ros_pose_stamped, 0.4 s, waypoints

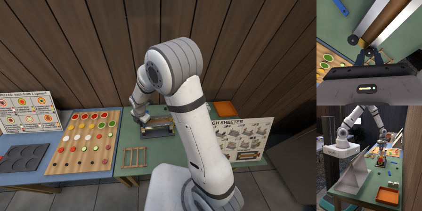R 375 347 149, 0 0 -100, -42 -91 0, 27. Base. Camera -1 166 810, 64 13 -76, 20 -98 0
pose: {position: {x: 0.3753, y: 0.3468, z: 0.1487}, orientation: {x: 0.976, y: -0.217, z: -0.001, w: 0.000}}
gripper: {position: 0.0267}
base: {forward: 0.0000, left: 0.0000, turn_left: 0.000}

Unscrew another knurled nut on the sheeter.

pose: {position: {x: 0.3763, y: 0.3468, z: 0.1485}, orientation: {x: 0.981, y: 0.192, z: -0.001, w: 0.000}}
gripper: {position: 0.0407}
base: {forward: 0.0001, left: 0.0000, turn_left: 0.000}
